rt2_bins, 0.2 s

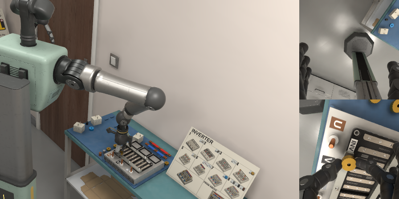R 267 -407 88, 9 0 -100, 99 -5 9, 18, tips 0 -19 144, 23 78 145, 0 16 146, -23 78 145. L 438 209 547, 0 0 -100, 0 -100 0, 126, tips 0 76 145, 23 -74 147, 0 -74 147, -23 -74 147. Base. Camera -1084 -878 1239, 84 22 -49, 33 -93 14

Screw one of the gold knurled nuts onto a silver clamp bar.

0 128 128 128 127 127 47 249 128 128 128 128 128 128 128 128 128 128 128 128 128 128 128 128 128 128 0 128 128 128 128 128 128 128 128 128 128 128 128 128 128 128
